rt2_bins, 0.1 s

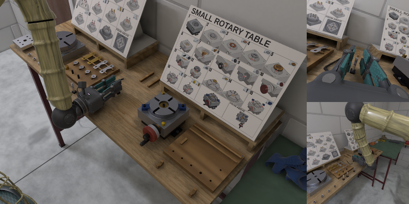R 704 -300 916, 100 -6 2, -6 -100 0, 24. Base. Camera 181 -946 1650, 53 45 -71, 65 -76 0

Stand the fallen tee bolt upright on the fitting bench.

0 126 128 128 128 128 128 201 128 128 128
